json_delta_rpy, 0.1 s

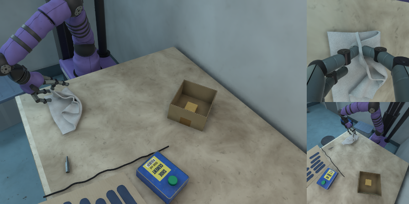R 311 -259 52, -10 53 -84, 0 85 53, 0, tips 19 -4 145, 18 12 145, -18 75 147, -18 -25 147. Camera 1159 -375 801, -55 44 -71, 56 83 8

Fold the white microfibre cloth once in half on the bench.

{"arm": {"position": {"x": 1.0, "y": 0.3, "z": 0.5}}}
